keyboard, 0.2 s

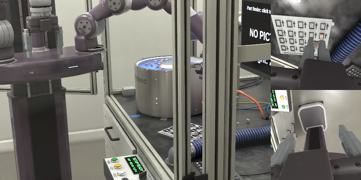R -312 271 1485, 0 100 0, -88 0 -48, 94. L 283 519 1719, -1 100 1, 60 2 -80, 12. Base. Camera 673, -1 27 96, 100 4 0

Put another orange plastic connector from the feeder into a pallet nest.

L> d7 f40 s10 q4 x3
